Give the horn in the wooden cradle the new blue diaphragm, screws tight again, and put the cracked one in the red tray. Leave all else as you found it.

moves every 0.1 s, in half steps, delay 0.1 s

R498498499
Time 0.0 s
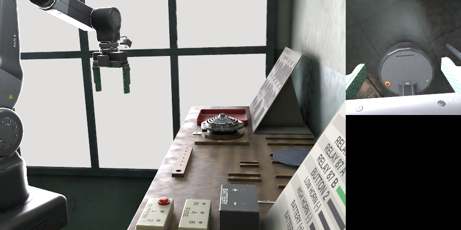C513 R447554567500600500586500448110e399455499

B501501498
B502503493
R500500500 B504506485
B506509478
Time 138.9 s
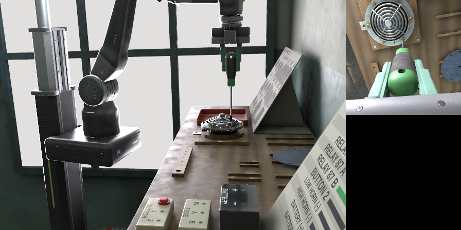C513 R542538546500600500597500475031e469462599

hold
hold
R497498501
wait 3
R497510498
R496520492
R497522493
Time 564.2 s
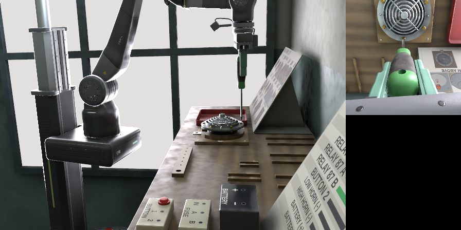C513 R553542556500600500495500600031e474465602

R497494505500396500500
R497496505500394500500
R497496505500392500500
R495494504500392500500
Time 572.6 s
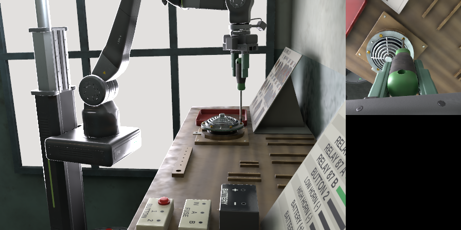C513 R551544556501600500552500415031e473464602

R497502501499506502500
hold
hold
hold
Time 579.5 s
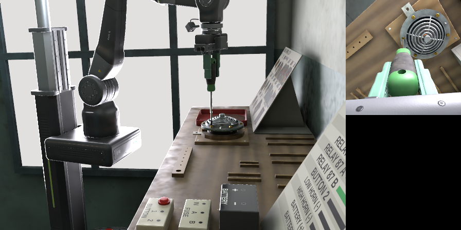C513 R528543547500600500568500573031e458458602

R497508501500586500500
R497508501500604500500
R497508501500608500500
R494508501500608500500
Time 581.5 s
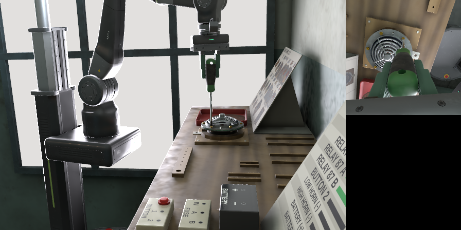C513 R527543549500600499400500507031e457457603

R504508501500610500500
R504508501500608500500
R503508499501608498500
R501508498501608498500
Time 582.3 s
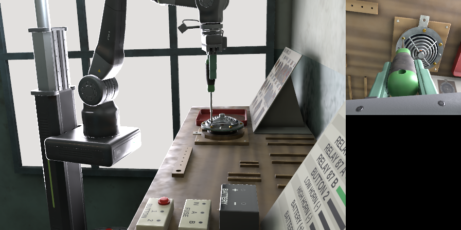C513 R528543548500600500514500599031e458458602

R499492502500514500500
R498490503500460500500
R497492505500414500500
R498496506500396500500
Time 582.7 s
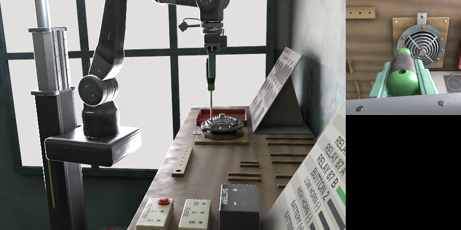C513 R528542548499600500489500599031e458458602

R498498506501394498500
R497498505501394498500
R496498502500392500500
R493498503500392500500
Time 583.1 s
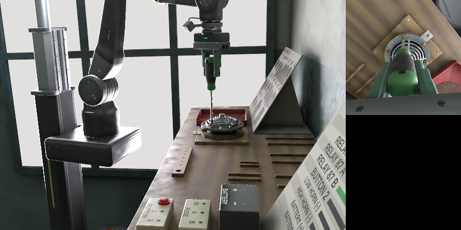C513 R528542549500600500419500559031e457457603

R493500503500392500500
R493498503500392500500
R494498501500394500500
R494498501500394500500
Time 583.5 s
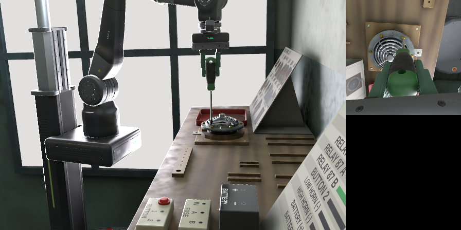C513 R527542549500600500402500481031e457457603

R494498501500392500500
R496498499498392499500
R497498498498392499500
R495498497500392500500
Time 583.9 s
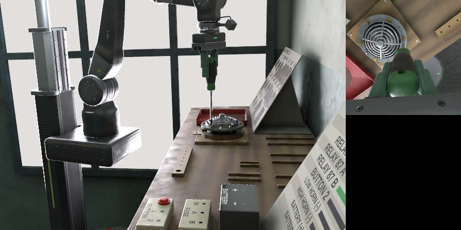C513 R527542549500600500448500415031e456457603

R495498497500394500500
R498498496500394500500
R499498497500392500500
R499500497498392499500
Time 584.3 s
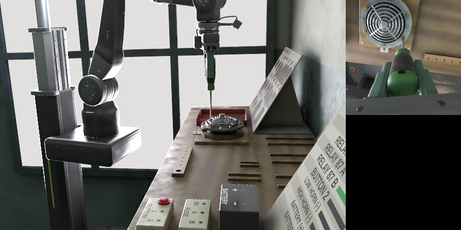C513 R526542548500600500527500404031e456457603

R501500498498392499500
R501498498500392500500
R501498498500392500500
R503498499498392499500
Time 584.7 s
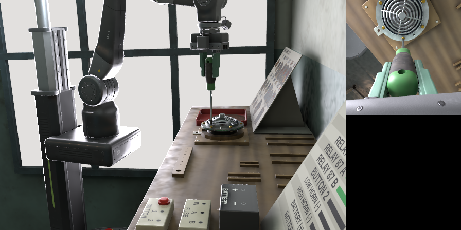C513 R527542547500600500590500455031e457457602

R504498501498392499500
R503498502500392500500
R502498504500394500500
R502498504500394500500
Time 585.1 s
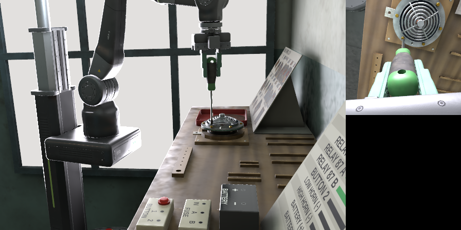C513 R528542547500600500593500536031e458458602

R501498503498400499500
R499506502498438499500
R499512502500486500500
R497510501502542501500
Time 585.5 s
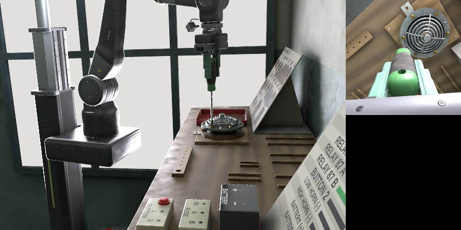C513 R528543547500600500568500574031e458458602

R496508499500588500500
R493508500500606500500
R494508501500608500500
R494508501502610501500
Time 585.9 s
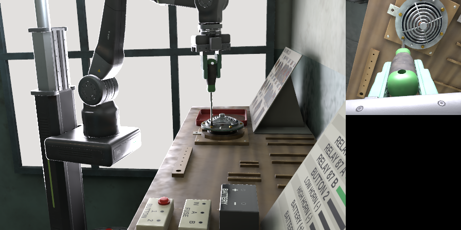C513 R527543547500600499599500510031e458458602

R496508502503610499500
R495508504501610498500
R497508505501602498500
R498508503501564498500
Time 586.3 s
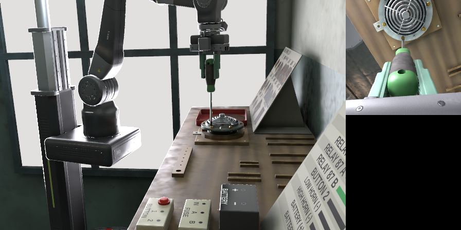C513 R526543547500600499576499435031e457457602

R501508503503524499500
hold
hold
R499508504501546498500
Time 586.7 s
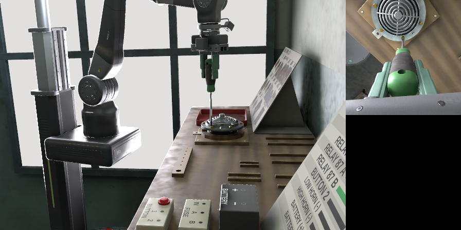C513 R526543547500600500569500428031e457457602

R497508505501592498500
R498508506501608498500
R498508506501610498500
R501508506501610498500
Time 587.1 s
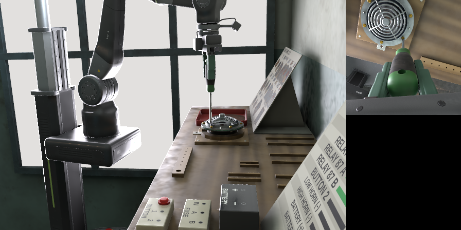C513 R526543548500600499501499400031e457457603

R501508506501610498500
R504508505501610498500
R504508505501610498500
R505508503501610498500
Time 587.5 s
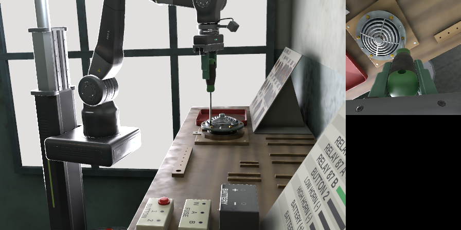C513 R526543549499600500427499432031e457457603

R503508502501610498500
R504508501499610497500
R504508501498610499500
R506508499500608500500
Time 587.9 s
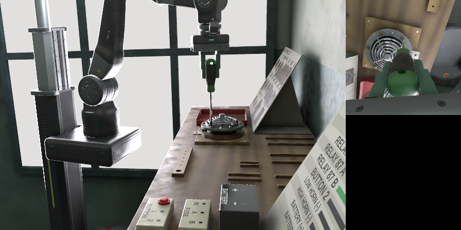C513 R527543549499600500400499508031e457457603

R504508498498608499500
R503508499498610499500
R501508498498610499500
R502508497500610500500
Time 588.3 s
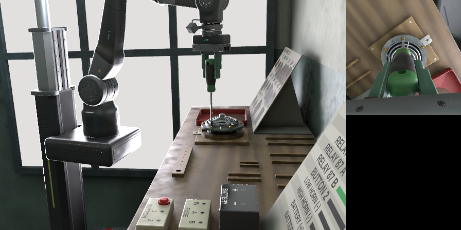C513 R528543549500600500438500578031e458457603

R501508496500610500500
R499508497500610500500
R498508496500602500500
R498508499500564500500
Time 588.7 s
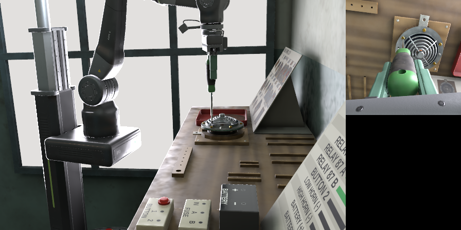C513 R528543548500600500513500599031e459458602

R497508501500524500500
hold
hold
R499500502
R499492502500494500500
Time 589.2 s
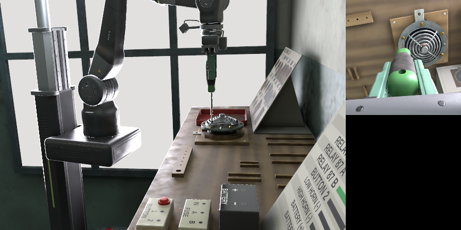C513 R528543547500600500523500597031e458458602

R498490503500456500500
R497490505500414500500
R497494505500396500500
R497496505500392500500
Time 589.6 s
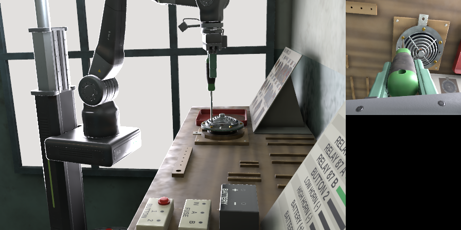C513 R528542548500600500479500598031e458457603

R497498505500392500500
R495496504500394500500
R493496503500394500500
R493496503500392500500
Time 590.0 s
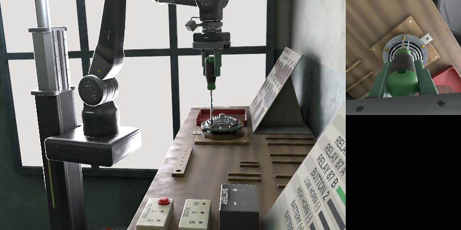C513 R528541549500600500414500551031e457457603

R493498503500392500500
R494498501500392500500
R496496499500392500500
R496496499500394500500
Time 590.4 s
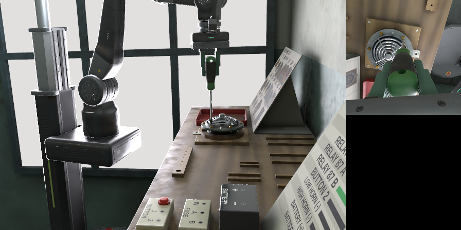C513 R527541549500600500404500470031e456457603

R494496498500394500500
R494496498500392500500
R497496498500392500500
R498496496498392499500
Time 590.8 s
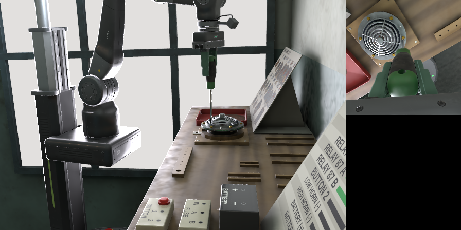C513 R526541548500600500457500410031e456457603

R498496496498392499500
R498496499500392500500
R501498498499392502500
R501498498500394500500
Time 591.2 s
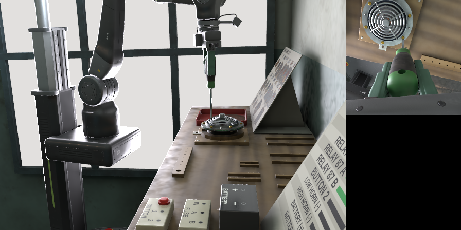C513 R526540548500600500538500407031e456457603

R501498498500394500500
R501496498498392499500
R502496501498392499500
R501496503500392500500
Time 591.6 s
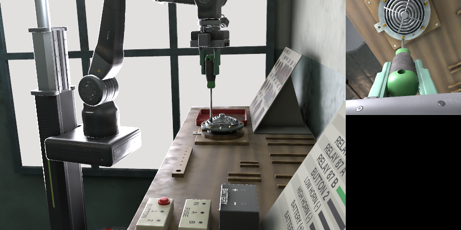C513 R527540547500600500594500465031e457457603

R502496504500392500500
R502496504500392500500
R498496506500392500500
R495498507500400500500
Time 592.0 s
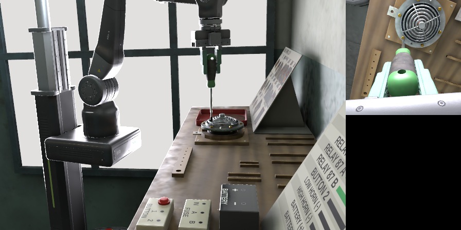C513 R527539547500600500589500545031e457457603

R495498504500440500500
R497498501500480500500
hold
R499498502
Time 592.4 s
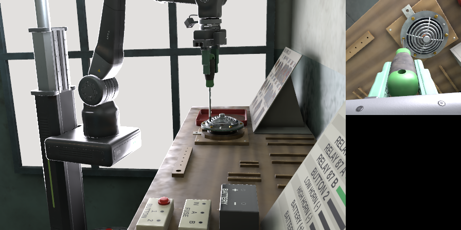C513 R527539548500600500566500575031e457457603

hold
hold
R501510498
R504522498
R503522499
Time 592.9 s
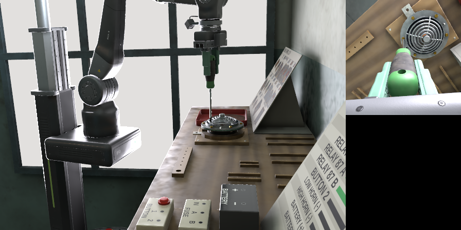C513 R528542547500600500566500575031e458458602

R499516502500506500500
R494508501500544500500
R496508499500586500500
R496508499500606500500
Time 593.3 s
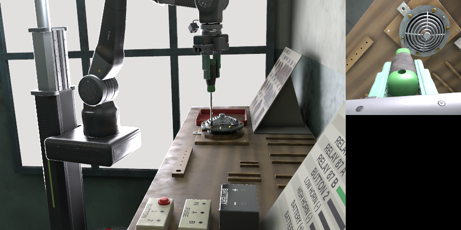C513 R528543547500600500587500549031e458458602

R494508501500610500500
R494508501500608500500
R494508501502608501500
R495508504502610501500
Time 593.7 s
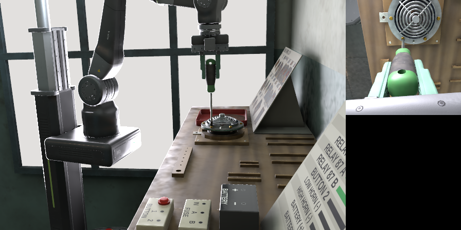C513 R527543547501600500595499469031e457457602

R495508504502610501500
R495508504502608501500
R497508505502608501500
R495508507502608501500
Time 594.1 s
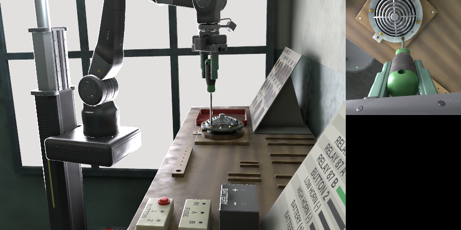C513 R526543548501600499541499409031e457457602

R497508508500608500500
R500508507502610501500
R500508507503610499500
R501506506503608499500
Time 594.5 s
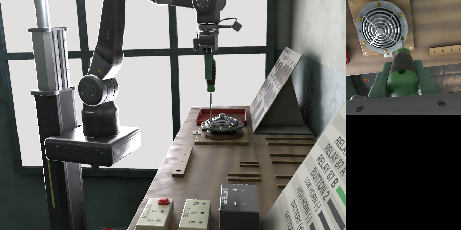C513 R526543548500600499461499408031e456457603

R501506506503608499500
R502506504503608499500
R502506504501610498500
R504506505501610498500
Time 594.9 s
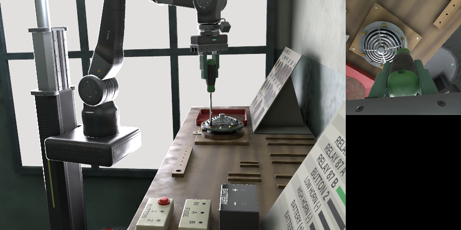C513 R527543549500600499406499467031e457457603

R505506503501608498500
R504506501501608498500
R504506501501608498500
R503506499501610498500
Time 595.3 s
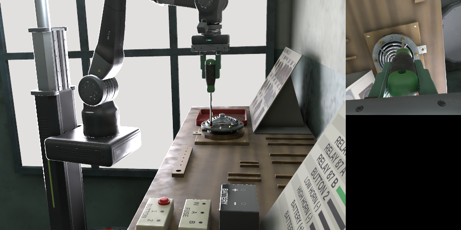C513 R528543549499600500412500547031e458457603

R503506499501610498500
R501506498501608498500
R501508498501608498500
R499508497501610498500
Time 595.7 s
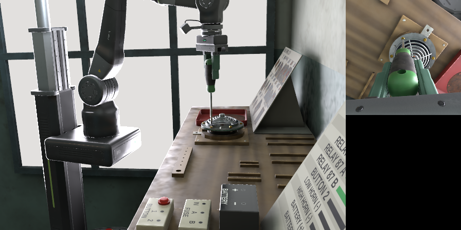C513 R528543548500600500475500597031e458458602

R499506497500602500500
R500498500500562500500
R499490502500514500500
R498488503500458500500
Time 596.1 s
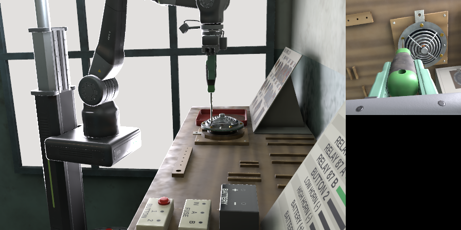C513 R528543548500600500521500598031e458458602

R497492505500414500500
R497498505500396500500
R498500503500394500500
R498500503501394498500
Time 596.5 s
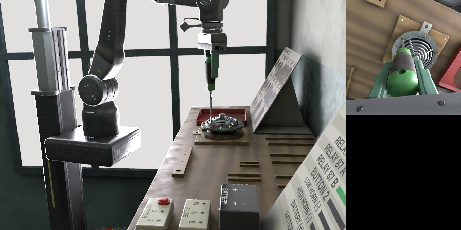C513 R528542548499600500450500587031e458457603

R495498504501394498500
R493498503500392500500
R495498504500392500500
R495498504500392500500
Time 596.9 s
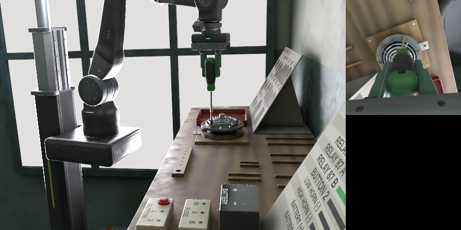C513 R528542549500600500402500522031e457457603

R494498501500392500500
R493498500500394500500
R493498500498394499500
R494498498498392499500
